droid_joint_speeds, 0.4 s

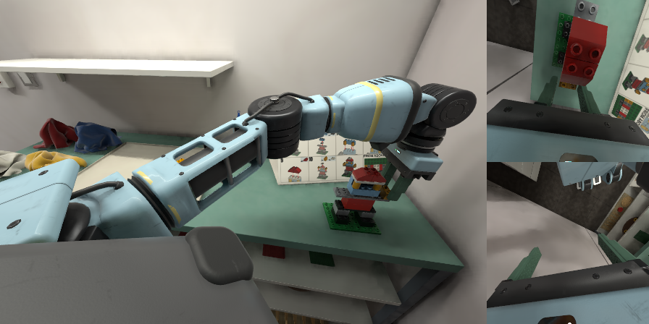R joints 33 119 48 123 -36 108 -125, 270 -310 326, 0 0 -100, 0 100 0, 110. L joints 131 20 -93 51 97 -97 -6, 666 204 118, -1 1 -100, 61 79 0, 40. Torso joints 346. Base. Head 60 33. Camera 178 77 427, 41 73 -55, 87 -49 0

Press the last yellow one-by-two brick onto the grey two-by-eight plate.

[0.00, 0.01, 0.00, 0.00, 0.00, 0.00, 0.00, 0.00, 0.08, 0.12, 0.06, 0.16, 0.02, -0.10, 0.06, 0.64, 0.000, 0.000, 0.000, 0.000, 0.00, 0.00]
